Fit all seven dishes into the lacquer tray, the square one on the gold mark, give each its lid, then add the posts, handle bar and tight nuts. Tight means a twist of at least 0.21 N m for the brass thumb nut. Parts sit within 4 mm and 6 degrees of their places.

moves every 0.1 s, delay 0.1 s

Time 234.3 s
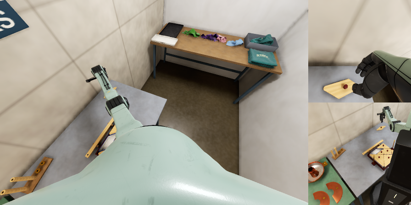C557 R388675415501600500452500588033t520530648i531582650m508582650r487548579e452614318

R501525500e500521500
R501520500e500521500
R500519500e500521500
R500521500e500521500
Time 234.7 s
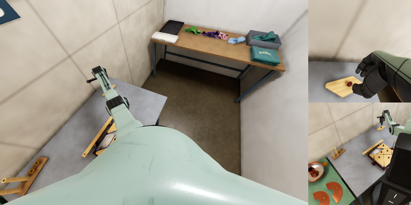C557 R388677415501600500452500588033t520530648i531582650m508582650r487548579e452614318

R500521500e500521500
R500517500e500522499
R500509500e500517499
hold
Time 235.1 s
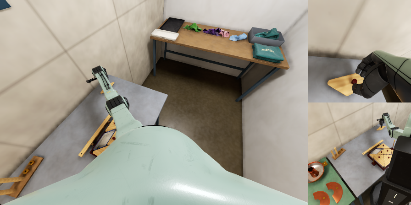C557 R388676415501600500452500588033t520530648i531582650m508582650r487548579e452614318

hold
hold
hold
hold
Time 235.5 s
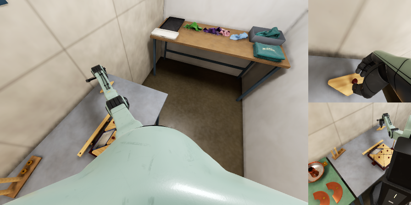C557 R388675415501600500452500588033t520530648i531582650m508582650r487548579e452614318

R501508500
R502515500
R502516501
R502513501
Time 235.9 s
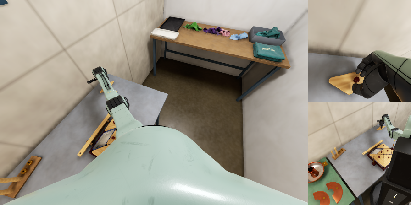C557 R389679415501600500452500588033t520530648i531582650m508582650r487548579e452614318

R501507500
R500502500
hold
hold
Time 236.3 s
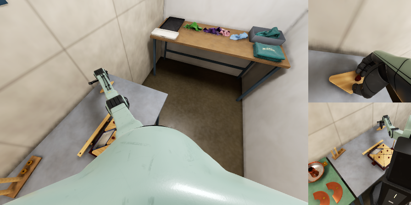C557 R389682415501600500452500588033t520530648i531582650m508582650r487548579e452613318

hold
Rt500502500i500496500m500497500
Rt500504500i500495500m500495500
Ri500495500m500495500
Rt499503500i500495500m500495500
Rt499503500i500495500m500495500
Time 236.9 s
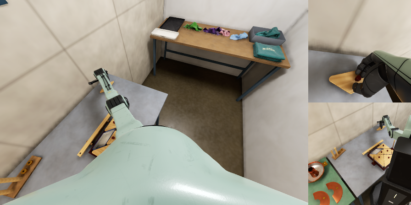C557 R389682415501600500452500588025t520533648i531577650m508577650r487548579e452613318

Rt500503500i500495500m500495500
Rt500503500i500494500m500495500
Rt500503500i500494500m500495500
Rt500503501i500494500m500495500
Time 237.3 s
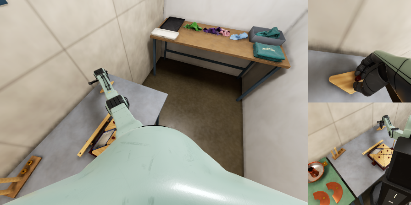C557 R389682415501600500452500588017t519536648i531572650m508572650r487548579e452613318

Rt500499501i500499500m500495500
Rt500499500m500495500
Rt500504499i499497499m500499500
Rt501511497i499493498m499498498r500500499
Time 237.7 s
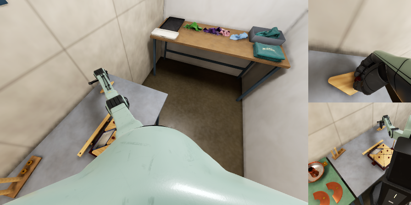C557 R389681415501600500452500588011t519536649i531568650m508565650r487548579e452613318

Rt501516496i498491497m499496497r500500496
hold
Rr500500496
Rr500500497
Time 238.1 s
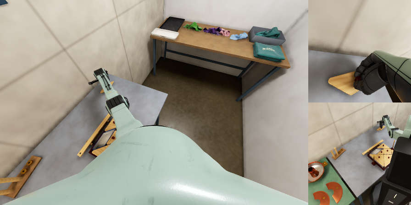C557 R389681415501600500452500588008t519539649i531567650m508565649r487549576e452613318

Rr500500497
Rt502514496i498491497m500496498r500501497
hold
Rt502515496r500501497
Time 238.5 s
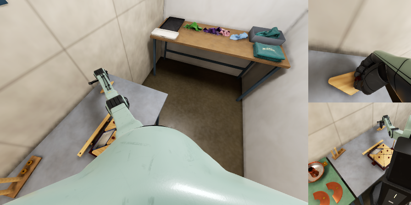C557 R389681415501600500452500588008t519539649i531567650m508565649r487549572e452613318

R500498500r500501497
R500493500i498490497m500495498
R500485501t502515495r500501498
R499477500t502516495i498489496r499501498
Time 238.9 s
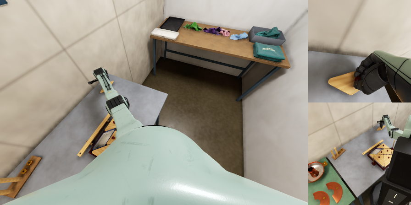C557 R389680415501600500452500588007t519540649i531567651m508565649r487550569e452614318

R499470498
R499464497t502517495m499494497
R496466488i497489496m499493497
R492474473
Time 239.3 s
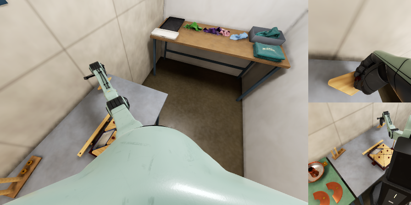C557 R388668415500600501452500588007t519540649i531567651m508565649r486551567e452615317

R487485462
R483494456500499499500t503518494m500494497
R482500453499498499500
R483501454
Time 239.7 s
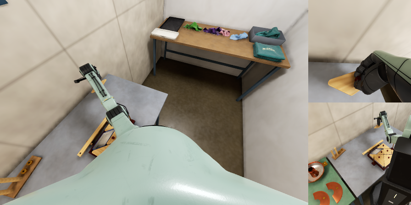C557 R383660400500600501452499588007t518540649i531567651m508565649r486551567e451624308

R485501454
R488503453
R492503452
R497501452
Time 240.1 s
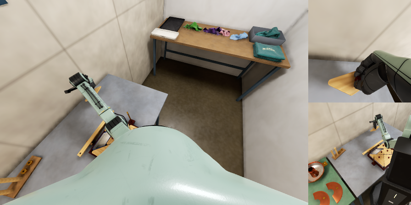C557 R377661377501600501451500587007t518540648i531567651m508565649r486551567e450633296

R502500452499501500500
R507501453
R511501455499502500500
R516500456499502499500
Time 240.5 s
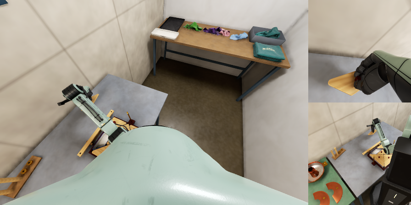C557 R378661356500600501452499588007t518540648i531567651m508565649r486551567e453642284

R519500457499502499500t503517495i498488495
R522501459499503499500
R524501461499503499500
R526502462499503499500
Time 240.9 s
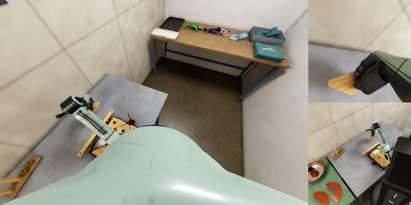C557 R387661338500600501456499590006t518540649i532567650m508565649r486551567e461650273

R527502461499503499500
R526501460499503499500
R524500459499503499500
R523501458499503499500
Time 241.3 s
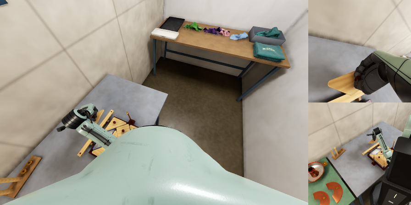C557 R398661321500600501460499592006t518541648i532567650m508564649r486551567e470656262

R523501457499502499500
R524502457499502499500
R523502460499503499500
R522502463499503499500t504517495m500495498
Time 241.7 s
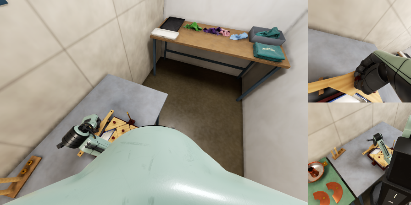C557 R409661302500600501464499593006t518541648i532567650m508564649r486551567e481660253

R518505470499502499500
R512512480
R506516490499501500500
R502514496i496487495
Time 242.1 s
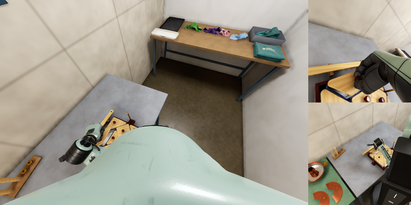C557 R415665291500600501466499594006t519541649i532567650m508564649r486551567e491661248

R500509499
hold
hold
hold
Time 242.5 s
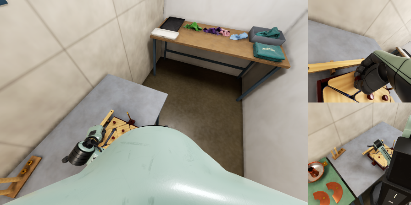C557 R416668291500600500467500594006t519541649i531567651m508564649r486551567e495662247

R503501502500502500500
R505502502500504501500
R504504501500504501500
R502505501
R500505500
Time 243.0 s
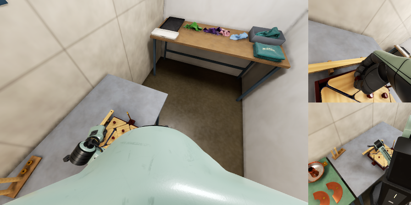C557 R417669291499600500471500596006t519541649i531567651m508564649r486551567e496662246

R500503500
hold
hold
hold
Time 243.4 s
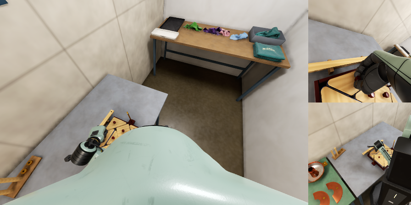C557 R417671291499600500471500596006t519541649i531567651m508564649r486551567e497662246

R500501500501500500500
R500503499
R500504499
R500504500500500501500
hold
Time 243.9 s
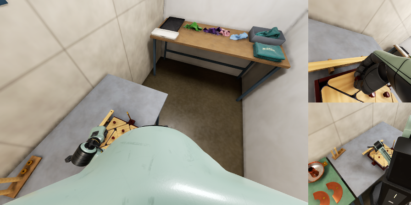C557 R417672291499600501471499596006t519541649i531567651m508564649r486551567e498662246

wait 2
Rt502509498i499493498m500498499
R500502500t500501500i500500501m500500501
Rt500499500i500501500m500501500
hold
